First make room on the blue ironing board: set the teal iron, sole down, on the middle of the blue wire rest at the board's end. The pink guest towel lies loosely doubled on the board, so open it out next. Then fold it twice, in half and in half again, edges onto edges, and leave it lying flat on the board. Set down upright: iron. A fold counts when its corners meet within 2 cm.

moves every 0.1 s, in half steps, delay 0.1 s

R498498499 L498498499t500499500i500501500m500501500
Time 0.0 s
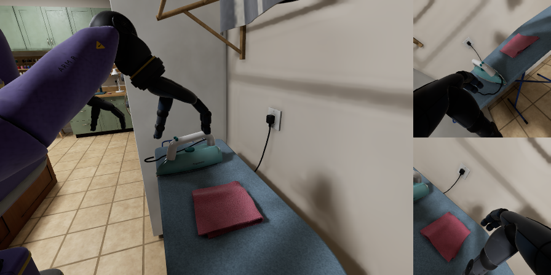C521 R489533344501600500596499528083t517489604i526592607m507592607e436523276 L410553418500600500404500472083t517511604i526408607m507408607e326549428

L503498499499496497500t500489501i500512500m500512500
L513498500500488496500
R497496496 L522500500498480495500t500492501
L532500503496472491500t500496500
L536500504495468488500t500493501i500504500m500502500
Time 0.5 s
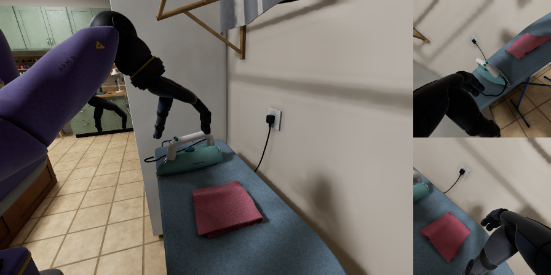C521 R489533344501600500596499528083t517489604i526592607m507592607e436523276 L414553418503600499408502461066t517501606i526420607m507420607e329550425

L536500504496466489500t500499500i500501500m500501500
L538502504496466489500
L538502504496466489500
L538500504496466489500
L538500505497466487500
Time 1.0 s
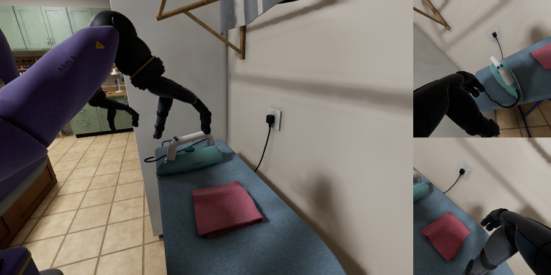C521 R489533344500600500596500528083t517489604i526592607m507592607e436523276 L425554420513599498425509434062t517499606i526421607m507421607e338554416

R498498499 L538502504496466487500
L538502504495466488500e538502477
L537502503496468489500e540496495
L538500505496468489500e539492502
L538500505496466489500e541490503
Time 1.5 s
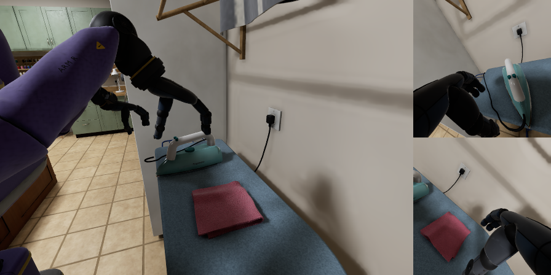C521 R489533344500600500596500528083t517489604i526592607m507592607e436523276 L436555421524597500451512414063t517499606i526421607m507421607e348555409

L537500503496466489500e543488503
L537502503495466488500e544488502
L538502504495466488500e546488492
L538502505496466489500
L538500505496466489500
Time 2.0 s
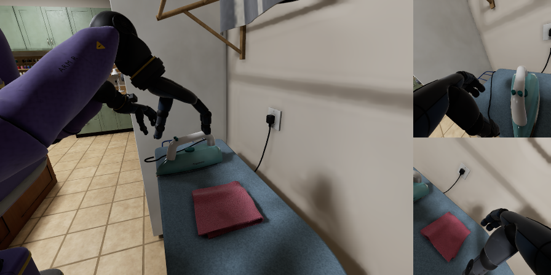C521 R489533344500600500596500528083t517489604i526592607m507592607e436523276 L448556422533594506482512402063t517499606i526421607m507421607e359552409

L538500504495468488500
L538502504495466488500
L538502504496466489500
L538502504496466489500
L538502504496466489500e552470486
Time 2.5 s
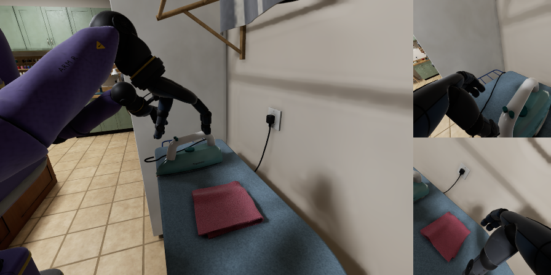C521 R489533344500600500596499528083t517489604i526592607m507592607e436523276 L459557424539591514515508401063t517499606i526421607m507421607e372548400

L538500504496468489500e552464499
L536500504495468488500e553460502
L534500504495468488500e551458501
L528500503497474492500e544462502
L521500502498482495500e533468501
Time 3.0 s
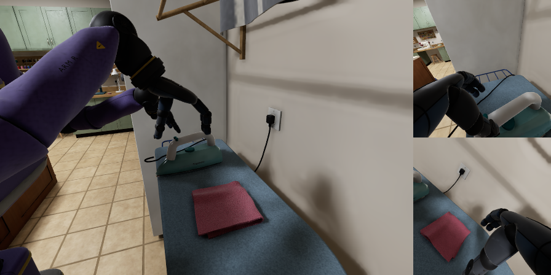C521 R489533344500600500596499528083t517489604i526592607m507592607e436523276 L470558425543587523545502410063t517499606i526421607m507421607e386539398

L511498501498490495500e520480501
L500496500499496497500
hold
hold
L498498499
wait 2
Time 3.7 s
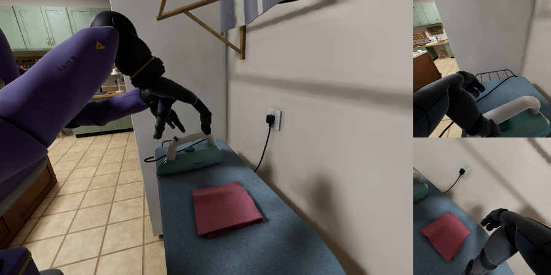C521 R489533344500600500596500528083t517489604i526592607m507592607e436523276 L472558425543587525551500414063t517499606i526421607m507421607e390535399

hold
Re503502504 Le504502500
R498496499e504506504 L497496501e506508501
Re507508504 Le508512502
Re509508504 Le507514504
R496496498e508510506 Le507516504
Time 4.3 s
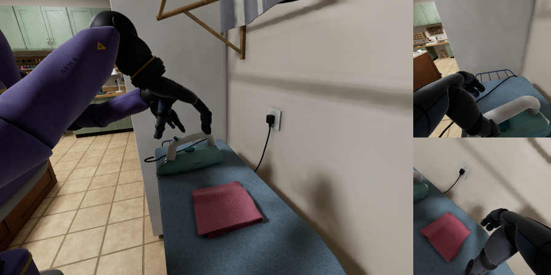C521 R489533344501600500596499528083t517489604i526592607m507592607e437524276 L472558425543587525550500414063t517499606i526421607m507421607e391537399

R496494500e510512507 L496494498e510518503
Re512514508 Le510522503
Re513516509 Le512524504
Re513518509 Le513526504
Re514518512 Le513526504
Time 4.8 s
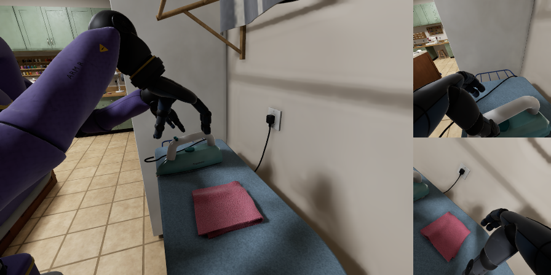C521 R489533343500600500596499528083t517489604i526592607m507592607e439528278 L472558425543587525550500414063t517499606i526421607m507421607e393543400

R498496499e514518512 Le515528505
Re516518512 Le517528506
Re516518512 Le518530500
Re516518512 L498496499e518532487
Re516518512 Le518534473
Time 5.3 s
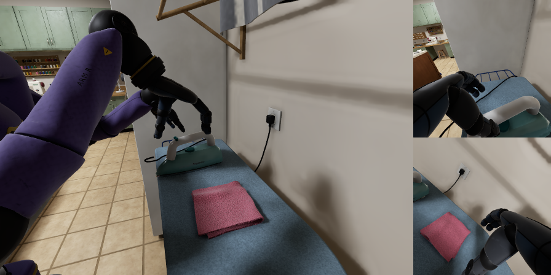C521 R489532344501600500596499528083t517489604i526592607m507592607e443534280 L472558426543587525551500414063t517499606i526421607m507421607e396552401

Re516518512 Le518534469
Re516516512 Le520530470
R497496501e516516512 Le519528471
Re516514512 Le520526474
Re520510505 Le521526477
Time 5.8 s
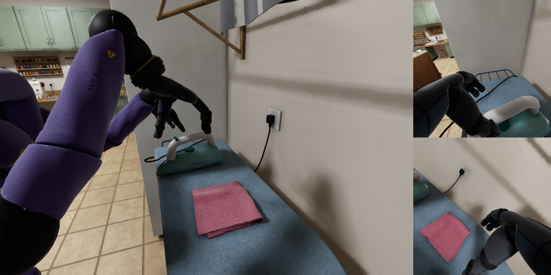C521 R489532344501600500596499528083t517489604i526592607m507592607e448539284 L472558425543587525550500414063t517499606i526421607m507421607e401561393

Re523502494 Le521526479
Re526494488 Le522524482
Re524494487 Le521522484
R498498499e521496488 Le522522487
Re518496491 L497498501e520520487
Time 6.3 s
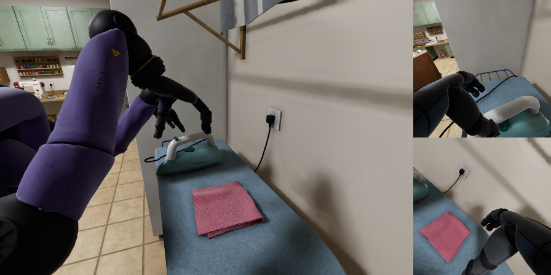C521 R489532343501600500596499528083t517489604i526592607m507592607e454540282 L472558425543587525550500414063t517499606i526421607m507421607e407568388

Re514496494 Le516516490
Re512496495 Le513512491
Re509498496 Le511510492
R497500501 L496500498
Re505500498 L498500499e506506496
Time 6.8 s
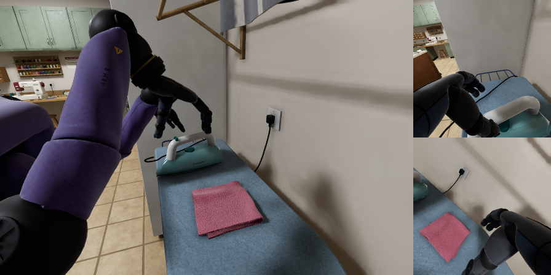C521 R489532343501600500596499528083t517489604i526592607m507592607e458538280 L472558425543587525550500414063t517499606i526421607m507421607e411573385

Le505506498
hold
hold
hold
hold
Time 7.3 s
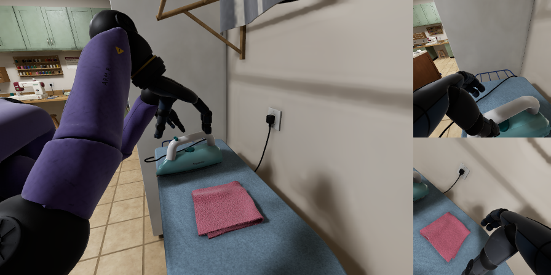C521 R489533344500600500596499528083t517489604i526592607m507592607e458538280 L472558425543587525550500414063t517499606i526421607m507421607e412574384

hold
L504514504t500495500i500505500m500505500e499506511
L511530510e496512522
L518542513t500495500i500505500m500505500e493516532
L521546515t500498500i500501500m500501500e493514537
L520546514t500490500i500507499m500504500e495512533
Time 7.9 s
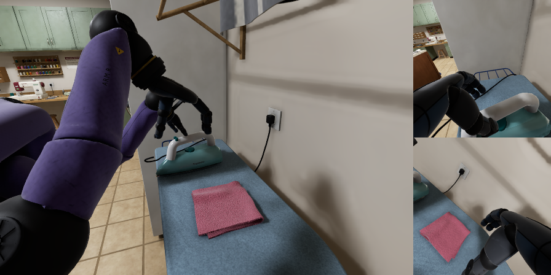C521 R489533344500600500596499528083t517489604i526592607m507592607e458538280 L475564427543587525551500414054t517495606i526425607m507425607e411576388

L518540513t500496500i500503500m500502500e496508530
L515534510t500488500i500509499m500505500e497504528
L512524508t500503500i500499500m500499500e498502526
L504512504e499500515
hold
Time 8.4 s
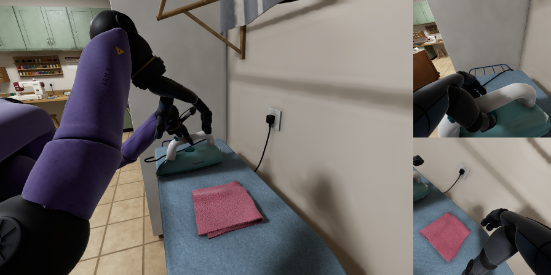C521 R489533344500600500596499528083t517489604i526592607m507592607e458538280 L480575430543587526551500414040t517486606i526431606m507431606e409579396

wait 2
R498498499
hold
L496496500
L496494500
L496496500
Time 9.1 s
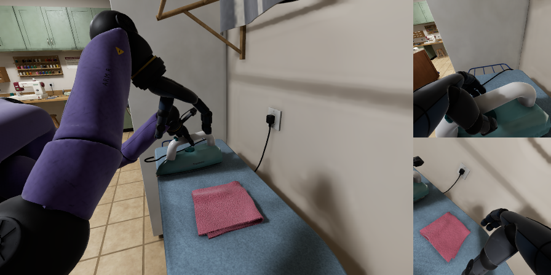C521 R489533344500600500596500528083t517489604i526592607m507592607e458538280 L480575431543587525550500414049t517492606i526428606m507428606e409579397

hold
hold
Rt500511501i500488500m500488500 Lt500495500i500505500m500505500
hold
Rt500513501i500489500m500489500 Lt500495500i500505500m500505500
Rt500512500i500489500m500489500 Lt500496500i500505500m500505500
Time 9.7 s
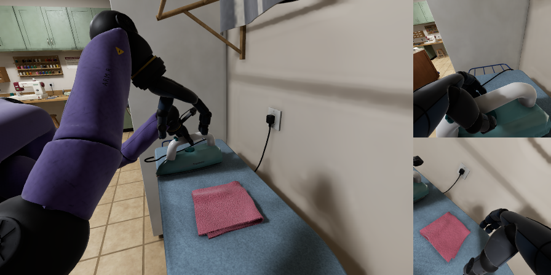C521 R489533344500600500596500528068t517499606i526582607m507582607e458538280 L480575431543587525551500414041t517488606i526432606m507432606e409579397

Rt500513500i500488500m500488500 Lt500496500i500505500m500505500
Rt500512500i500488500m500488500 Lt500496500i500505500m500505500
Rt500511500i500488500m500488500 Lt500496500i500505500m500505500
Rt500502500i500498500m500499500 Lt500496500i500505500m500505500
Rt501510498i500493498m500497499 Lt500496500i500505500m500505500
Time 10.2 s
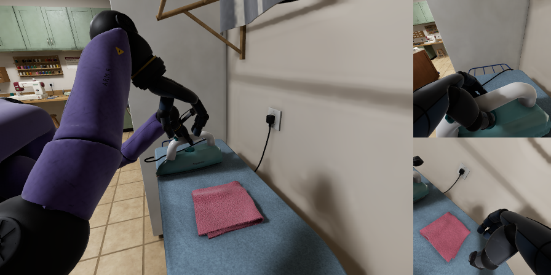C521 R489533344500600500596499528035t517515606i526565607m507565607e458538280 L480575431543587525551500414029t517483606i526439606m507439606e409579397

Rt500502500i500496500m500496500 Lt500501500i500505500m500505500
Rt500503500 Lt500501500i500505500m500505500
Rt500504500i500496499m500498500 Li500505500m500505500
Rt501515497i500490497m500495499 Li500505500m500505500
Rt500503499i500497499m500498499 Li500499500m500505500
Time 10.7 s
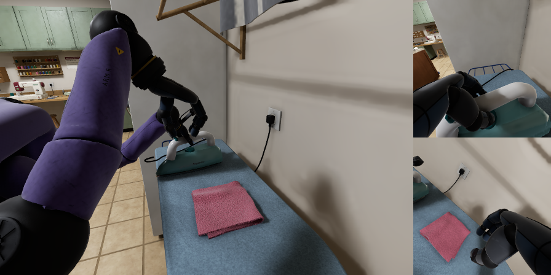C521 R489533344500600500596499528025t517521605i526561606m507561606e458538280 L480575431543587525551500414022t517484606i526446607m507446607e409579397

Rt499496501i500501501m500501501 Li500499500m500505500
Ri500504501m500504501 Lm500506500
hold
Rt500498500
Lm500507499
hold
Lm500505499
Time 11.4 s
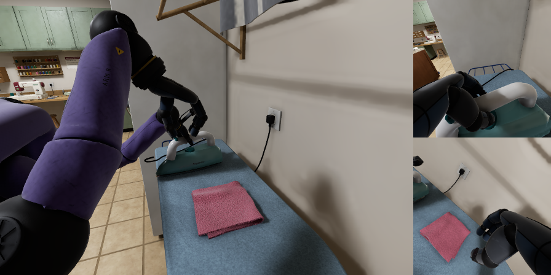C521 R489533344500600500596500528026t516519605i526561606m507561606e458538280 L480575431543587525551500414021t517484606i526447607m507447607e409579397

Lt501487498i500508497m500505498
Lt501478495i500514494m500508497
Lt502472491i500518490m500511495
Lt502475492i500518491
Lt502476492i500519490m500511495
Lm500510496
Lt503480494
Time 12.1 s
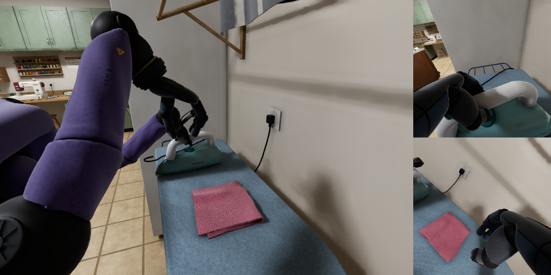C521 R489533344500600500596500528026t516519605i526561606m507561606e458538280 L480576431542587525551500414010t516476604i526450606m507450606e409579397

L496478498
L496462498
R496506498 L497446510t508481494
R498520499500498500500e502504483 L492436530500502500500
R502538501500496500500e503502468 L488448556498504504500
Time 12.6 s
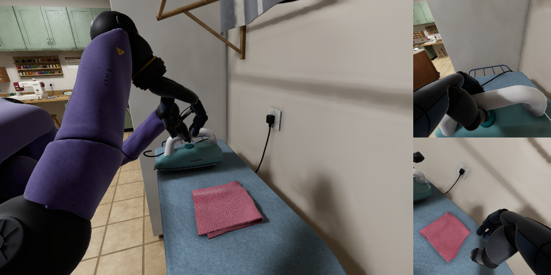C521 R489533344500600500596499528026t516519605i526561606m507561606e458539280 L480571432543587525551500414008t512474604i526451606m507451606e411576398

R504550500500494500500e502506461 L485470580497504505500e502482559
R504562500500494500500e500512460 L485486593497504505500e494486571
R505570503500494500500e498524468 L486490596497504505500t508481494m500509496e492486565
R506574501500492500500 L484488595497504505500e494480557
R506574501500492500500 L483488592496504504500e492480552
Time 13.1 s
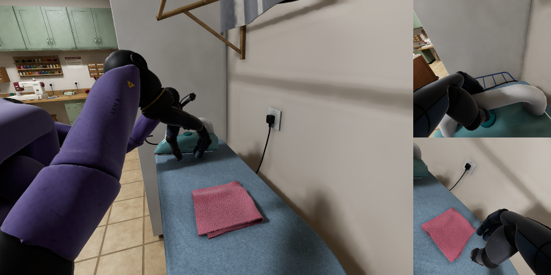C521 R491549344500600500594500533026t516519605i526561606m507561606e459541270 L478566453539589522548501412007t514474604i526451606m507451606e411572413

R506572501500494500500 L485488593496504504500e493474550
R507574499500494500500 L484488595497504505500
R507572499503492499500 L483486592497504505500t508481494
R504574500503492499500 L483486592498506504500
R504570500500494500500e486544497 L486488591498506504500
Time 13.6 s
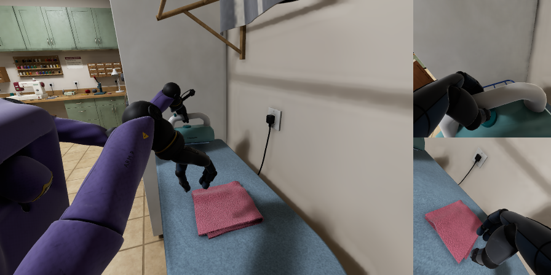C521 R494570345500600500592500539026t516519605i526561606m507561606e457553266 L474566480535592517544500410007t515474604i526452606m507452606e408566427

R504560500500494500500e487538500 L484488590497504505500
R504546500500494500500 L486486578498502504500
R502534496 L488486555499502502500
R500518496 L492486530499502502500
L494486508
